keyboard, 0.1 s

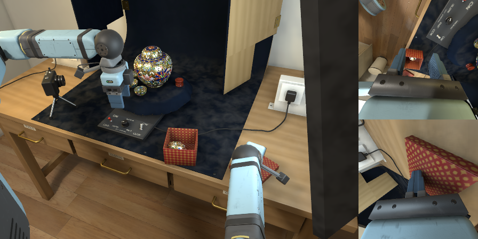R 222 661 599, 37 70 61, -37 71 -60, 0. L -199 461 686, 0 100 0, 13 0 99, 54. Camera 691, -2 63 78, 100 4 0

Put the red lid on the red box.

R> a6 s12 q1
